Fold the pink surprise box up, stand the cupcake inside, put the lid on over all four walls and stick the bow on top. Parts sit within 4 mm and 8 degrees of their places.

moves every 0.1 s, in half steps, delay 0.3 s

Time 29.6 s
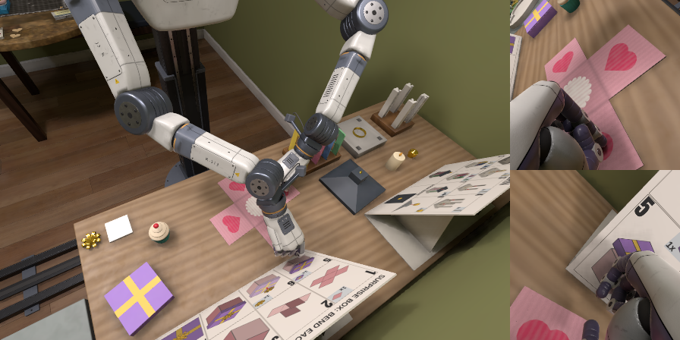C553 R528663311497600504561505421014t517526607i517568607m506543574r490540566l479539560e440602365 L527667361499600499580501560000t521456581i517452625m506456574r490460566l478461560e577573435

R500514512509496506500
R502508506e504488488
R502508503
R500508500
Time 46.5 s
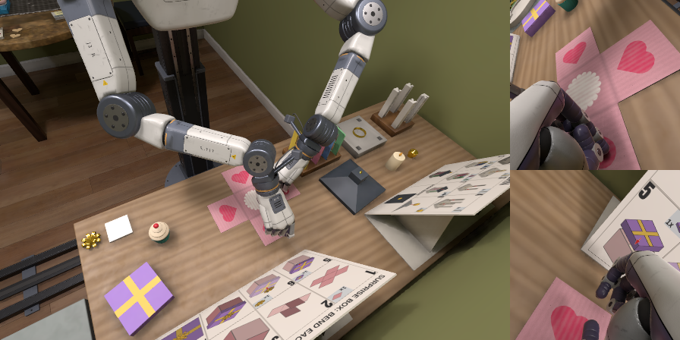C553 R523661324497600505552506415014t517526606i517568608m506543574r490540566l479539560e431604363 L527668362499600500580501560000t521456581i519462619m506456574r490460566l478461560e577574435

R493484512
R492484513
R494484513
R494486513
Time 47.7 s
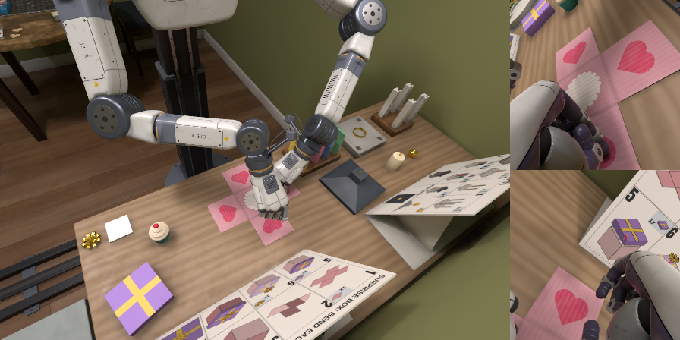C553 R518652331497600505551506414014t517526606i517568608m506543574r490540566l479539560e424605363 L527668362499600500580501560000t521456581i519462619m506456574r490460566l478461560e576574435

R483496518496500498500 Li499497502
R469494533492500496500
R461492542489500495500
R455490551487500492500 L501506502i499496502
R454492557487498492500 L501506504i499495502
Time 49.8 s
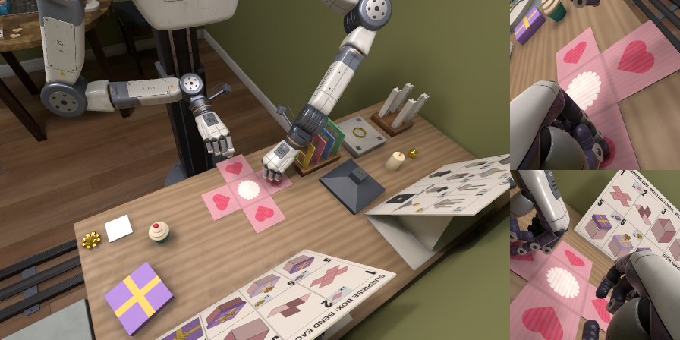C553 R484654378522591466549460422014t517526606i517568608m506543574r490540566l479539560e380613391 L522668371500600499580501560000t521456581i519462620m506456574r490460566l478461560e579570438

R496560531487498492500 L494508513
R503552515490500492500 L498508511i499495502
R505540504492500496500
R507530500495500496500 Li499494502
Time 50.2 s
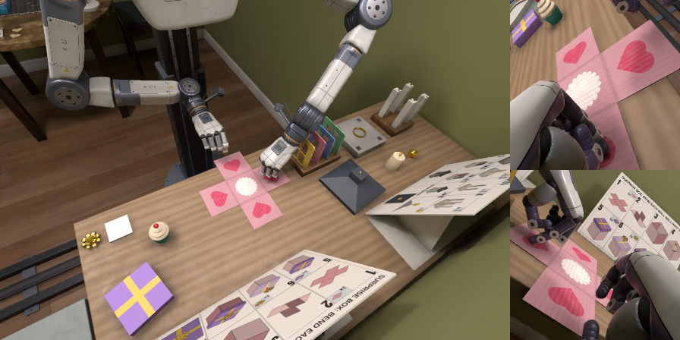C553 R480663388528586458547449428014t517526606i517568608m506543574r490540566l479539560e379614398 L520668374500600499580501560000t521456581i519461620m506456574r490460566l478461560e580570439

R506516501 L497508507
Li499495502
Li499496502
hold
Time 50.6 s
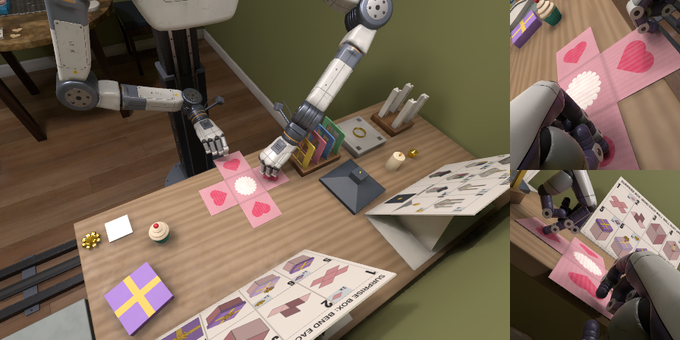C553 R481672390532582453545443431014t517526606i517568608m506543574r490540566l479539560e383615400 L520668375500600499580501560000t521456581i519460620m506456574r490460566l478461560e580570439

hold
Li499498502
Li499498501
R499498498 Li499498501
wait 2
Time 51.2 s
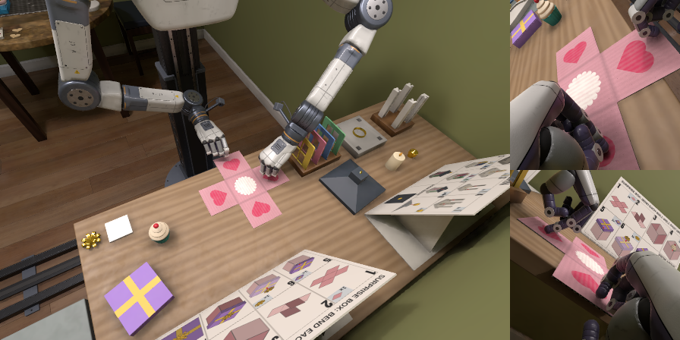C553 R482672390532582453545443431014t517526606i517568608m506543574r490540566l479539560e384616400 L520668375500600499580501560000t521456581i519461620m506456574r490460566l478461560e580570439

hold
R509502492498508501500
R518504481499514503500 Li499497502
R524504475499512503500
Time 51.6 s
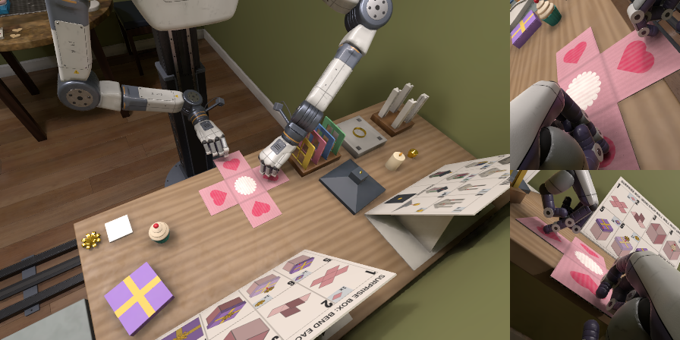C553 R481672390532582453545443431014t517526606i517568608m506543574r490540566l479539560e383616400 L519668375500600499580501560000t521456581i519461620m506456574r490460566l478461560e580570439

R520502472 Li499496502
R515502476 Li499497501
R512498478 Li499497501
R507492486 Li499495502
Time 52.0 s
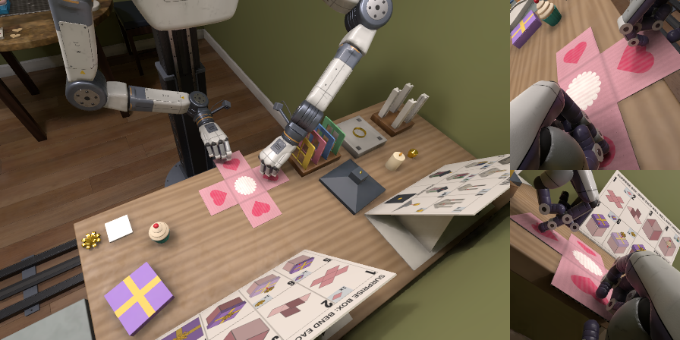C553 R485673386528582450541443429014t517526606i517568608m506543574r490540566l479539560e387617402 L520668375500600499580501560000t521456580i519461621m506456574r490460566l478461560e580570439

R506484491
R503480498 Li499494503
R503478498
R502474499e495498492
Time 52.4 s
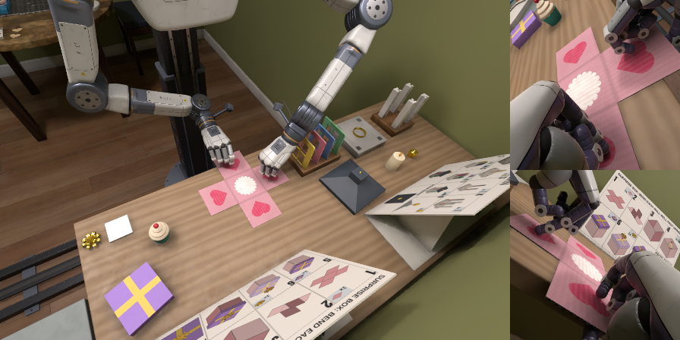C553 R487672383527582450541443429015t517526606i517568608m506543574r490540566l479539560e389617400 L519668375500600499580501560000t521456581i519461620m506456574r490460566l478461560e580570439

R502470496 Li499494502
R504470492503500501500 Li498493503
R507470488504500502500
R507468486507500503500
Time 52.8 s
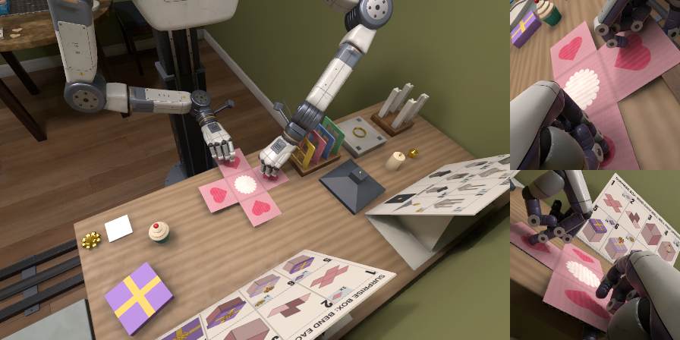C553 R487667382528582450541443429015t517526606i517568608m506543574r490540566l479539560e388617400 L520668375500600499580501560000t521456581i519461621m506456574r490460566l478461560e580570439

R509466485508500504500
R510468482508500504500
R512470478508500504500t501501500 Li498493503
R513476477508500504500 Li498492503
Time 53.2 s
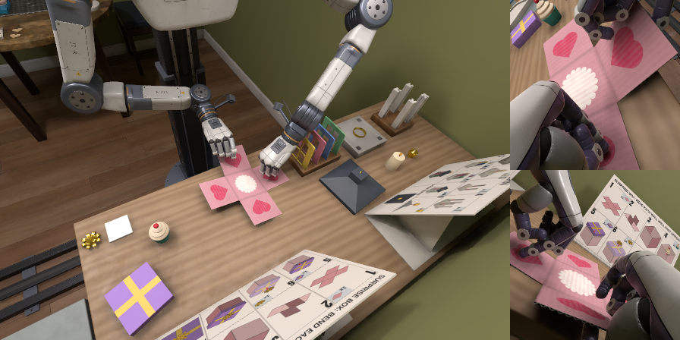C553 R488661380526584453542446427015t517525607i517568608m506543574r490540566l479539560e387616398 L520668375500600499580501560000t521456581i519461621m506456574r490460566l478461560e580570439

R516478473508500504500t500501500
R517482472508500504500
R517482467508500504500e516500477
R517486467508500504500t500502499
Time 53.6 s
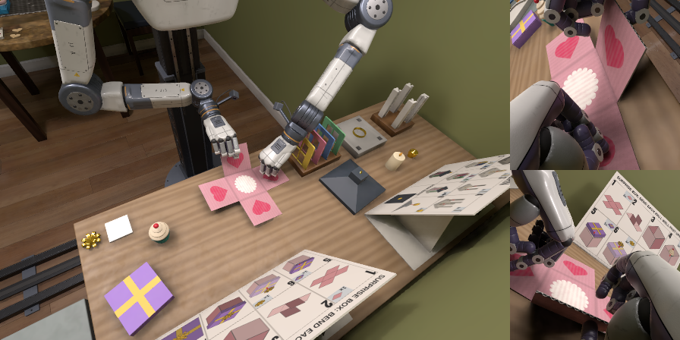C553 R490656376524587458543451424015t518525607i517568608m506543574r490540566l479539560e387616396 L520668375500600499580501560000t521456581i519460621m506456574r490460566l478461560e580570439

R519490466508500504500
R517494467508502504500
R518498469507502503500 Li498493503
R517500467507500503500
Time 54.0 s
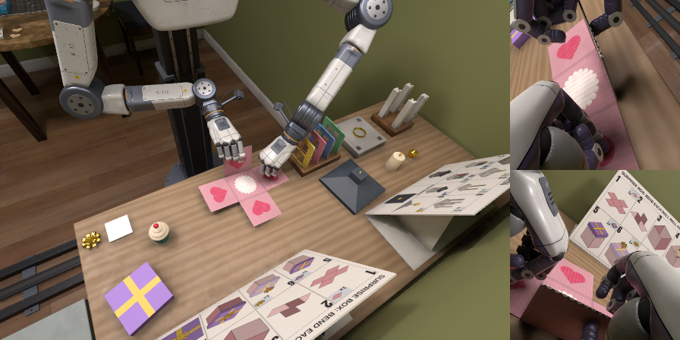C553 R493653371521590462545457422015t517525607i517568608m506543574r490540567l479539560e390616392 L520668375500600499580501560000t521456581i519460621m506456574r490460566l478461560e580570439

R515504471508500504500t500503499 Li499494503
R516504473508500504500
R515504478508500504500e517498482
R511504483507500503500
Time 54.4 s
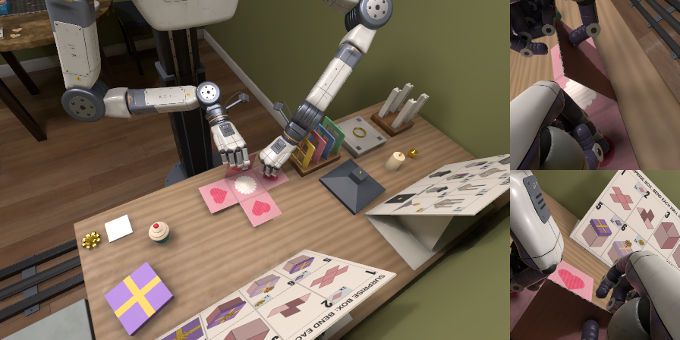C553 R496652365518593467546462420015t517525607i517568608m506544575r490540566l479539560e393616389 L520668375500600499580501560000t521456581i519460621m506456574r490460566l478461560e580570439

R507504486507500503500
Rt500500499
R501502497t500499500
R496500505
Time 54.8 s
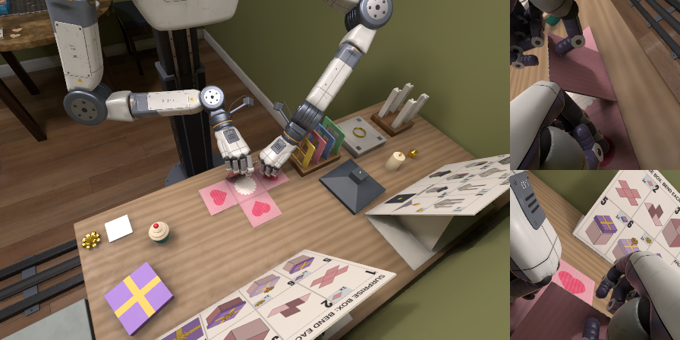C553 R499653361516595471546467418013t517528606i517568608m506543574r490540566l479539560e396616386 L520668375500600499580501560000t521456581i519460621m506456574r490460566l478461560e580570439

R492498513 Li498493503
R485498524t500499501
R481498534501500502500
R479502540
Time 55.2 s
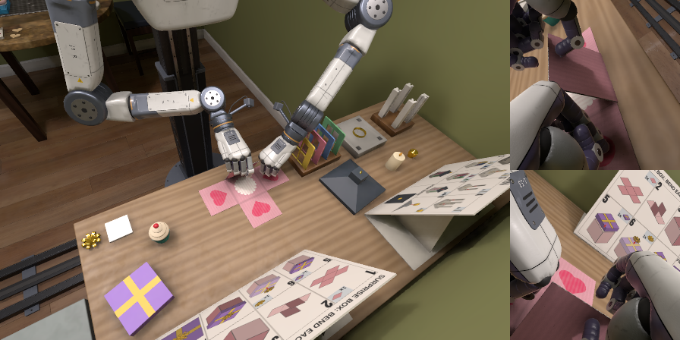C553 R499653361515595473547469417013t517527606i517568608m506543574r490540566l479539560e396616386 L520668375500600499580501560000t521456581i519461621m506456574r490460566l478461560e580570439

R480502539e485502517
R483508535 Li498492503
R487508523
R492506513
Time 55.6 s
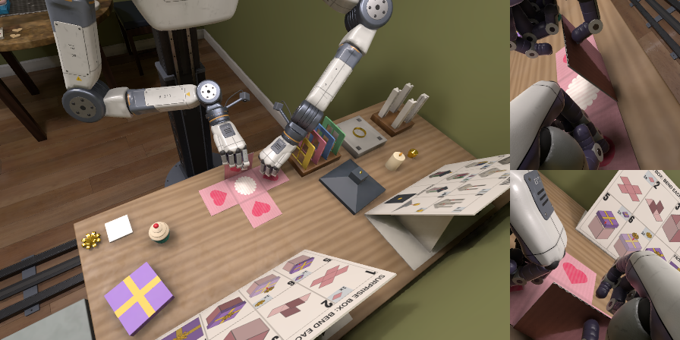C553 R495653368515595473547469417014t517526606i517568608m506543574r490540566l479539560e393616389 L520668375500600499580501560000t521456581i519461621m506456574r490460566l478461560e580570439

R498502504
Li498493503
Li498494503
hold
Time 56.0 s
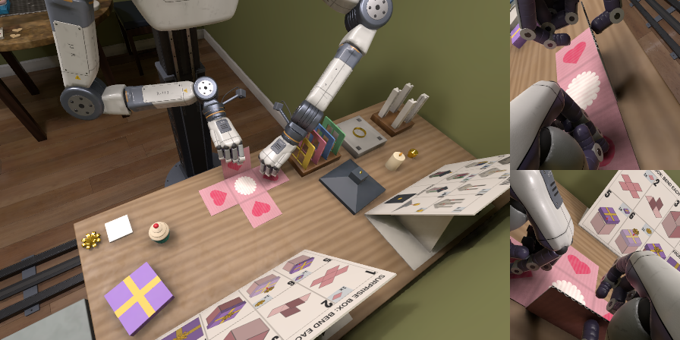C553 R492654372515595473547469417014t517526606i517568608m506543574r490540566l479539560e391616391 L520668375500600499580501560000t521456581i519460621m506456574r490460566l478461560e580570439

R504498495
R509496485
R516494470
R522494461
R523498459
R525506457e521498474
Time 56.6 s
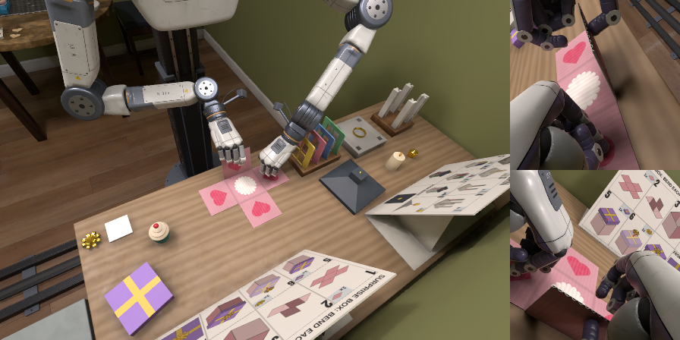C553 R493654371515595473547469417014t517526606i517568608m506543574r490540566l479539560e391616391 L520668375500600499580501560000t521456581i519460621m506456574r490460566l478461560e580570439

R522512461
R520516465
R516514473
R512512475 Li498493503
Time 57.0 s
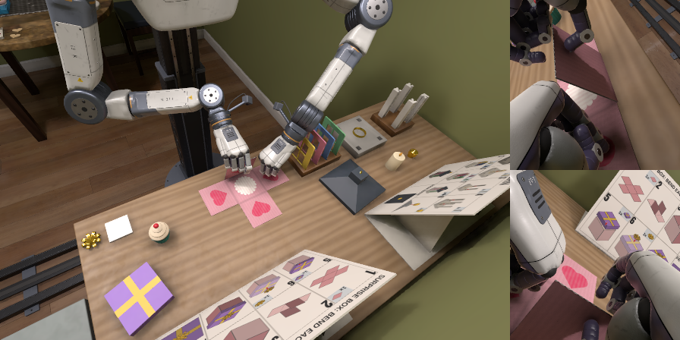C553 R498654363514595473547469417014t517526607i517568608m506543574r490540566l479539560e395616387 L519668375500600499580501560000t521456581i519460621m506456574r490460566l478461560e580570439

R510510479
R508508483
R505506489 Li498492503
R504504495
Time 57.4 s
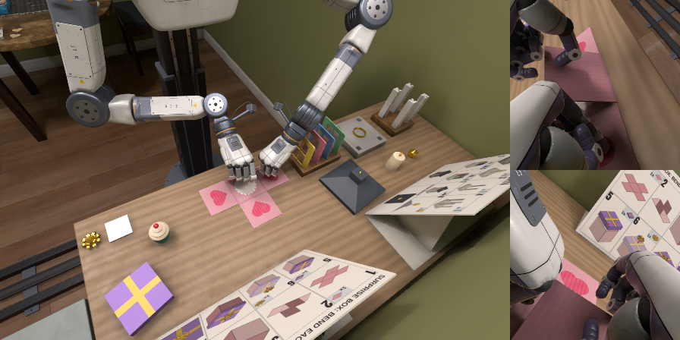C553 R501656357514595473547469417014t517526606i517568608m506543574r490540566l479539560e398616384 L519668375500600499580501560000t521456581i519460621m506456574r490460566l478461560e580570439

hold
hold
R499498503 Li498493503
R494492509
